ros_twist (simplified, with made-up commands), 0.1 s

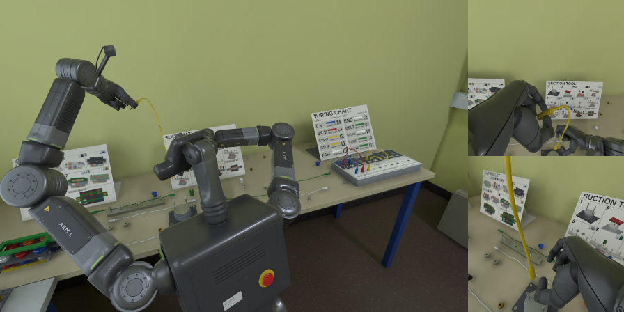R 525 -25 995, 0 56 -83, 100 -1 -1, 18, tips 17 24 107, 17 70 108, 6 44 74, -10 40 66, -21 39 60. L 522 58 1301, -1 -65 -76, -100 2 0, 1, tips 17 -34 106, 19 -57 107, 7 -45 62, -10 -43 56, -22 -42 51. Base. Camera -341 179 1496, 77 -44 -46, -53 -85 -6

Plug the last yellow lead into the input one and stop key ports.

right_twist: {linear: {x: -0.021, y: 0.007, z: -0.004}, angular: {x: 0.00, y: 0.00, z: 0.00}}
right_gripper: {position: 0.018}
right_thumb: {thumb_x: 0.000, thumb_y: 0.000, thumb_z: 0.000}
right_index: {index_x: 0.000, index_y: 0.000, index_z: 0.000}
right_middle: {middle_x: 0.000, middle_y: 0.000, middle_z: 0.000}
right_ring: {ring_x: 0.000, ring_y: 0.000, ring_z: 0.000}
right_little: {little_x: 0.000, little_y: 0.000, little_z: 0.000}
left_twist: {linear: {x: 0.000, y: 0.000, z: 0.000}, angular: {x: 0.00, y: 0.00, z: 0.00}}
left_gripper: {position: 0.000}
left_thumb: {thumb_x: 0.000, thumb_y: 0.000, thumb_z: 0.000}
left_index: {index_x: 0.000, index_y: 0.000, index_z: 0.000}
left_middle: {middle_x: 0.000, middle_y: 0.000, middle_z: 0.000}
left_ring: {ring_x: 0.000, ring_y: 0.000, ring_z: 0.000}
left_little: {little_x: 0.000, little_y: 0.000, little_z: 0.000}
cmd_vel: {linear: {x: 0.000, y: 0.000}, angular: {z: 0.00}}
